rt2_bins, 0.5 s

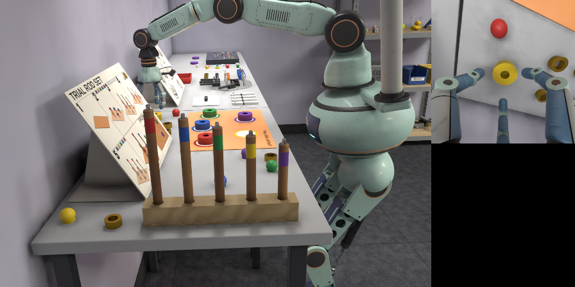R 637 -230 60, -1 1 -100, 18 98 1, 74, tips 0 -45 147, 39 22 147, -39 22 147. Base. Camera 387 1221 433, 1 -94 -35, -100 1 -4

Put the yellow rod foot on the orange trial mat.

0 128 127 123 128 128 128 123 128 128 128 128 128 128 128 128 128 128 128 128
